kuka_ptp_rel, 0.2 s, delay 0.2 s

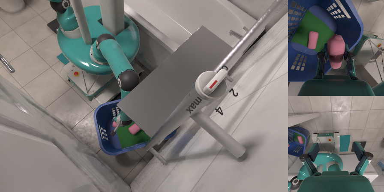R joints -12 28 71 -20 86 14, 523 -197 806, 0 0 -100, 0 -100 0, 96. L joints 62 43 107 4 26 -56, 271 479 387, 6 -30 -95, 17 -94 30, 40. Torso joints 231. Camera 437 723 1591, -33 -19 -93, -68 73 9

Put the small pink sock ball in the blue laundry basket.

L: PTP_REL {A1 0.92, A2 7.81, A3 -6.86, A4 1.68, A5 -0.43, A6 -3.13}
L: GRIP(30.8)
